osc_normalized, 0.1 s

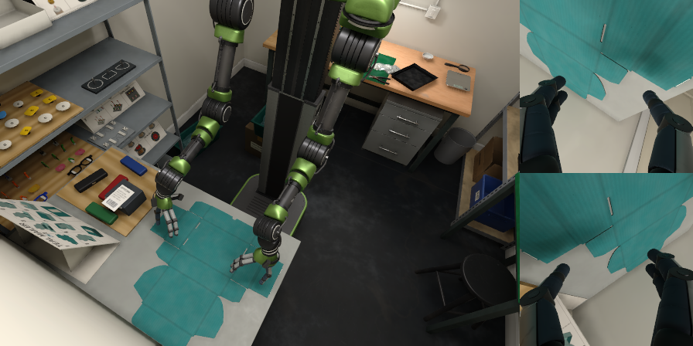R 661 -192 900, 51 31 -80, 18 87 46, 112, tips 0 -63 146, 12 65 148, -12 65 148. L 659 195 901, 52 -31 -80, -19 87 -46, 111, tips 0 63 147, 12 -65 148, -12 -65 148. Base. Camera 959 331 1979, -55 -24 -80, -48 88 6

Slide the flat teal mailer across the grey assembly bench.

[0.044, -0.001, -0.010, -0.017, -0.001, 0.056, -0.72, 0.000, 0.030, 0.005, 0.000, -0.007, 0.004, 0.000, -0.007, 0.004, 0.040, -0.002, -0.010, 0.021, -0.004, -0.046, -0.68, 0.000, -0.034, 0.003, 0.000, 0.014, 0.004, 0.000, 0.014, 0.004, 0.000, 0.000, 0.000]
